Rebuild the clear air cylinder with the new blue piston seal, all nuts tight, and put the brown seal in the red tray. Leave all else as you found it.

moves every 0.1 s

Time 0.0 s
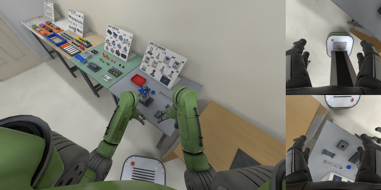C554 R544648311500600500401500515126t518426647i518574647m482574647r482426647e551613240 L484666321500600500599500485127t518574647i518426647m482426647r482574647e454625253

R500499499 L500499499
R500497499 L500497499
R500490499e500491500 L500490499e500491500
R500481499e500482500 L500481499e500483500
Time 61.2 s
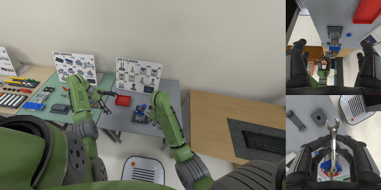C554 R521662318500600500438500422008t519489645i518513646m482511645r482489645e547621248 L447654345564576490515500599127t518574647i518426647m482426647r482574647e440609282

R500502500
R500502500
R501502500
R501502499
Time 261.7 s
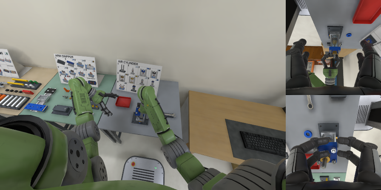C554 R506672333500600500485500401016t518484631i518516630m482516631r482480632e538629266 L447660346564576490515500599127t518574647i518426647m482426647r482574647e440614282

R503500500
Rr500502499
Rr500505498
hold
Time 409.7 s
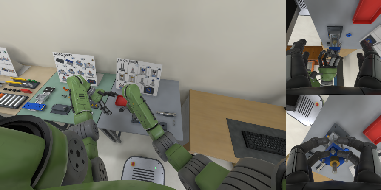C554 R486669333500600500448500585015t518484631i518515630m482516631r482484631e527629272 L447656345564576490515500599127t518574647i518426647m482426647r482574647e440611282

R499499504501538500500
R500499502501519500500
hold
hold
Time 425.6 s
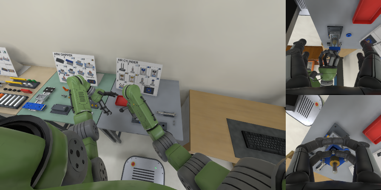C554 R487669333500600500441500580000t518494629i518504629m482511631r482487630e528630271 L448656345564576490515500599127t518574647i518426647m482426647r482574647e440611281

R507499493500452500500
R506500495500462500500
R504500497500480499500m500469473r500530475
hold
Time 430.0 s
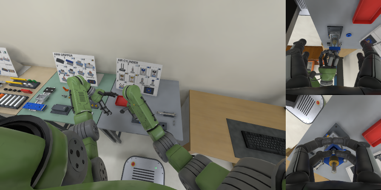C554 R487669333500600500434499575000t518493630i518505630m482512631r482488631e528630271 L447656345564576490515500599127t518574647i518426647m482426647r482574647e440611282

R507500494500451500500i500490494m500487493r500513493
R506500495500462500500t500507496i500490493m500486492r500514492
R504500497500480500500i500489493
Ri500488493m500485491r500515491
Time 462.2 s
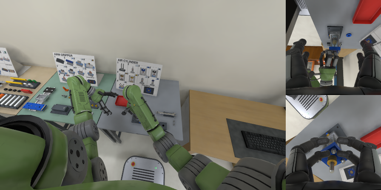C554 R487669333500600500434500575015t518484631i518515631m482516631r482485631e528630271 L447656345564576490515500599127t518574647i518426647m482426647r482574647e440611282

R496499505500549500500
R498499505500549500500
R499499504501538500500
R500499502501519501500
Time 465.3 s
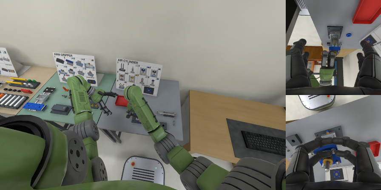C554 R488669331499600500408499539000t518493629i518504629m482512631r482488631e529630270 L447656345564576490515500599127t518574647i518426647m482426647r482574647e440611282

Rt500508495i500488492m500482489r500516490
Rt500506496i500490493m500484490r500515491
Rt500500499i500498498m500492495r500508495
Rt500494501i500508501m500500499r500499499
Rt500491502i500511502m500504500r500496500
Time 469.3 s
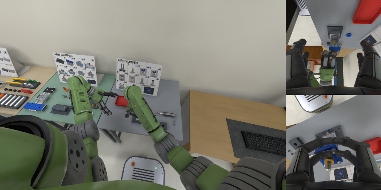C554 R488669332500600500410499544000t518494630i518505630m482512632r482489631e529630270 L447657345564576490515500599127t518574647i518426647m482426647r482574647e440612282

Ri500488492m500483490r500516490
Rt500508495m500482489r500517490
Ri500487492r500518489
Rt500506495i500489493m500483490r500516490
Rt500500498i500497497m500491494r500508494
Rt500493500i500507500m500500498r500499498
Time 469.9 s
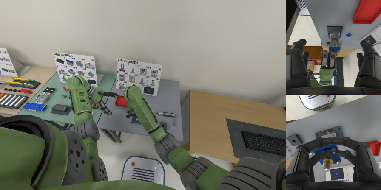C554 R489669331500600500408500540000t518493629i518505629m482512632r482489631e529630270 L448657345564576490515500599127t518574647i518426647m482426647r482574647e440612282

Rt500491501i500511501m500504499r500496499
Ri500510502r500495500
Rt500496501m500504500
Rm500501500r500498500
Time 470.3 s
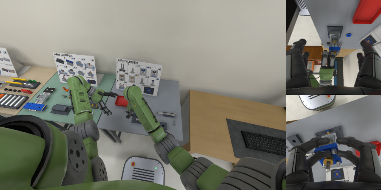C554 R489669331500600500409500540014t518485630i518515630m482515631r482485631e529630270 L447657345564576490515500599127t518574647i518426647m482426647r482574647e440612282

hold
R499499500500510501500
R497500502500528501500
R495499503500543500500
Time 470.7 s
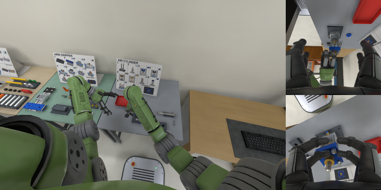C554 R488669332500600500413500549015t518484630i518515631m482516630r482484630e529630270 L447657345564576490515500599127t518574647i518426647m482426647r482574647e440612282

R495499504500548500500
R496499505500549500500
R498499505500549500500
R500498504501538500500
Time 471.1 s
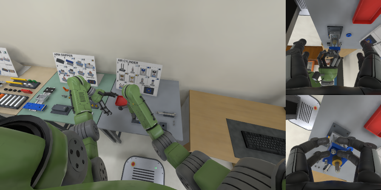C554 R486669334500600500472500596015t518484630i518515631m482516630r482484630e527630273 L447657345564576490515500599127t518574647i518426647m482426647r482574647e440612282

R501499501501519500500
hold
R501499499500501501500
R501499499
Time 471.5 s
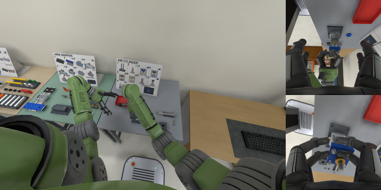C554 R486669335500600500489500599015t518484630i518515631m482516630r482484630e527631274 L447657345564576490515500599127t518574647i518426647m482426647r482574647e440612282

hold
hold
Rt500506500i500495500m500495500r500505500
hold
Ri500495500m500495500
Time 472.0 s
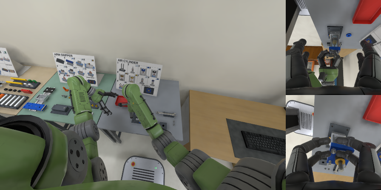C554 R486669335499600500489500599010t518487631i518513631m482514631r482486630e527631274 L447657345564576490515500599127t518574647i518426647m482426647r482574647e440612282

Rt500503500i500495500m500495500r500505500
Rt500503500i500495500m500500499r500500501
Rt500503500i500495500m500500499r500500499
Rt500504500i500496500m500500499r500500499
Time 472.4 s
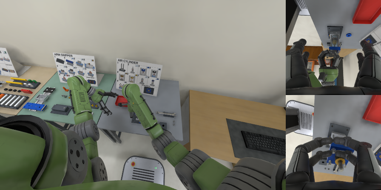C554 R486669335500600500489500599000t518492631i518507631m482512631r482488631e527631274 L447657345564576490515500599127t518574647i518426647m482426647r482574647e440612282

Rt500499500i500499500m500499500r500501500
Rt500504496i500492494m500491495r500509495
Rt500511491i500481486m500480488r500520488
Rt500518485i500474476m500471477r500529477
Rt500519485i500473475m500469474r500531474
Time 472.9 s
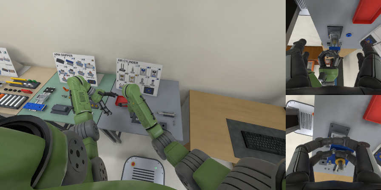C554 R486669335499600500489500599000t518494629i518504629m482512631r482489631e527631274 L447657345564576490515500599127t518574647i518426647m482426647r482574647e440612282

R501499497500489500500t500518486i500474476
R502499495500471500500
R503499493500457500500t500517486
R504499492500452500500
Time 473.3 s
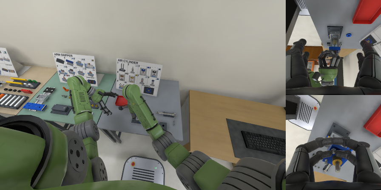C554 R486669333500600500456500590000t518495629i518504629m482512631r482488631e528631272 L447657345564576490515500599127t518574647i518426647m482426647r482574647e440612282

R505499493500451500500
R506499494500451500500
R505499495500462500500
R503499497500481500500
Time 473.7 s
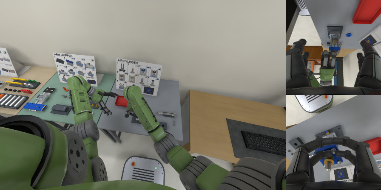C554 R488669331500600500413500549000t518495629i518504629m482512631r482489631e529630270 L447657345564576490515500599127t518574647i518426647m482426647r482574647e440611282

R501499498500495500500
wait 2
Rt500515488i500476480m500471477r500529477
Rt500506495i500488491m500482488r500517488
Rt500494500i500505499m500497497r500502497
Rt500490502i500511502m500503500r500496500
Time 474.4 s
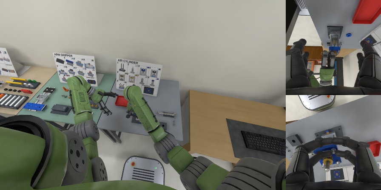C554 R488669331500600500408500540000t518493629i518504628m482512631r482488631e529630270 L447657345564576490515500599127t518574647i518426647m482426647r482574647e440611281

Ri500511502m500504499r500495499
Rm500505500r500495500
Rm500502501r500498501
R502500499m500501500
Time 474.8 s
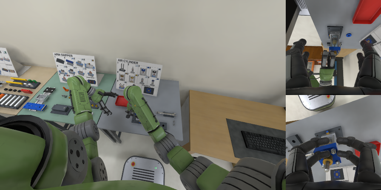C554 R488669331500600500408500540014t518485631i518515630m482516630r482484630e529630270 L447657345564576490515500599127t518574647i518426647m482426647r482574647e440612282

R500500500500510500500r500501500
R497500502500529500500
R496499503501543500500
R496499504501548500500
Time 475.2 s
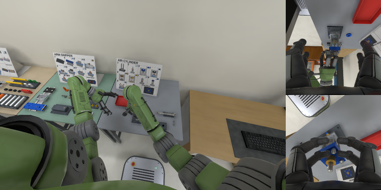C554 R487669332500600500428500569015t518484631i518515630m482516630r482484631e528631271 L447657345564576490515500599127t518574647i518426647m482426647r482574647e440612282

R496499505500548500500
R498499506500548500500
R499499504500538500500
R500499501500520501500
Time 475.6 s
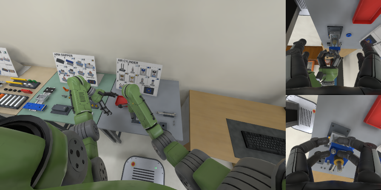C554 R486670335500600500479500598015t518484631i518515630m482516630r482485630e527631274 L447657345564576490515500599127t518574647i518426647m482426647r482574647e440612282

R501499499
hold
R501499499501500500500
R501499499
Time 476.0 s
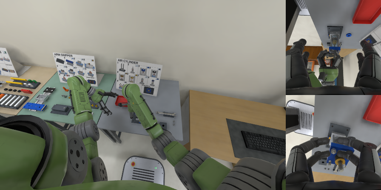C554 R486669335500600500489500599015t518484631i518515630m482516630r482485630e527631274 L447657345564576490515500599127t518574647i518426647m482426647r482574647e440612282

hold
Rt500505500i500495500m500496500r500505500
hold
Rt500505500i500495500m500496500r500505500
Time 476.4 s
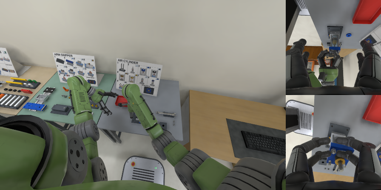C554 R486669335500600501489499599008t518488631i518512631m482514630r482488631e527631274 L447657345564576490515500599127t518574647i518426647m482426647r482574647e440612282

Rt500504500i500495500m500495500r500505500
Rt500503500i500495500r500500499
Rt500503500i500495500m500501500r500500499
Rt500504500i500496500m500500499
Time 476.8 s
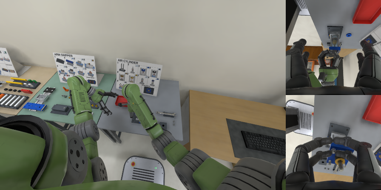C554 R486669335500600501489499599000t518492631i518507631m482512631r482488631e527631274 L447657345564576490515500599127t518574647i518426647m482426647r482574647e440612282

Rt500502500i500499500m500499500
Rt500504497i500492495m500491496r500509496
Rt500510491i500482486m500480488r500519488
Rt500510491m500480487
Rt500510492i500483487r500520487
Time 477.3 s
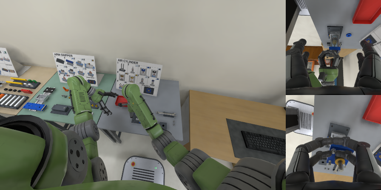C554 R486669335500600501489499599000t518494629i518504629m482512631r482488630e527631274 L447657345564576490515500599127t518574647i518426647m482426647r482574647e440612282

R501499497500490500500m500479486
R502499494500471500500t500511492i500482487m500478485r500521486
R504499493500457500500r500522485
R505499492500452500500i500481486m500477484
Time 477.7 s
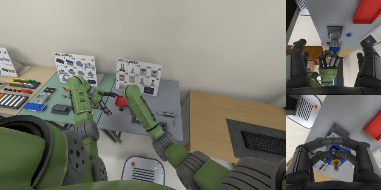C554 R486669333500600500456499590000t518494629i518504629m482512631r482488631e528631272 L448657345564576490515500599127t518574647i518426647m482426647r482574647e440611281

R506499493500451500500t500512491i500480485m500476483r500523484
R507499494500451500500r500524483
R506499495500462500500t500513490i500479484m500475482r500525482
R504499497500481499500i500479483m500474481r500525481
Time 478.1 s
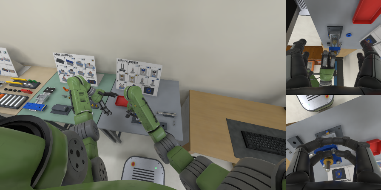C554 R488669331499600500409499541000t518494629i518504629m482512631r482488631e529631270 L448657345564576490515500599127t518574647i518426647m482426647r482574647e440612282

R502500498500495499500t500514489i500478482m500474479r500525480
Rm500473479r500526480
Ri500477481r500527479
Rt500512490i500479484m500475481r500524482
Rt500504496i500491493m500485490r500514490
Rt500494501i500506500m500498498r500501498
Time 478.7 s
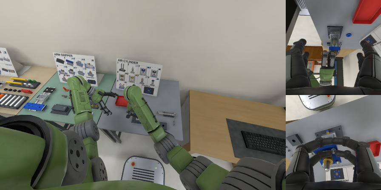C554 R489669331500600500408500540000t518494629i518504629m482512631r482488631e529630270 L448657345564576490515500599127t518574647i518426647m482426647r482574647e440612282

Rt500490502i500511502m500504500r500496500
Rt500492502i500511502m500504500r500495500
Rm500504500
Rm500502500r500498500
